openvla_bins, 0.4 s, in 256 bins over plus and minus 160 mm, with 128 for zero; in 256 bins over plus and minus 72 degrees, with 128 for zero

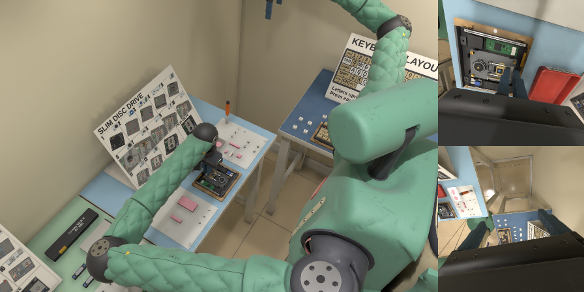R 212 -531 1395, 0 63 78, 44 -70 57, 110. L -44 95 1397, 1 63 77, -84 -42 35, 9. Camera 1978, 0 -63 -78

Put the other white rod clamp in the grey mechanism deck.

128 128 128 128 128 128 255 128 127 126 128 128 128 22
